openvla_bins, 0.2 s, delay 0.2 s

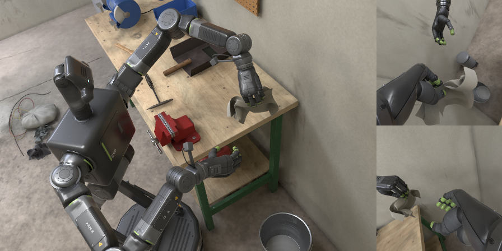R 131 85 1183, 28 -38 88, 96 8 -27, 44, tips 15 18 124, 21 76 125, 4 76 125, -12 77 122, -28 79 109. L 235 -83 1269, 38 60 70, 2 -76 65, 1, tips 16 -33 125, 21 -49 125, 5 -49 125, -13 -48 122, -27 -49 109. Camera 2144, -16 -64 -76

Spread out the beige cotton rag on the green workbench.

128 128 128 128 128 128 117 128 128 128 128 128 128 128 128 128 128 128 128 128 128 128 128 134 121 129 132 131 0 128 128 128 128 128 128 128 128 128 128 128 128 128 128 128
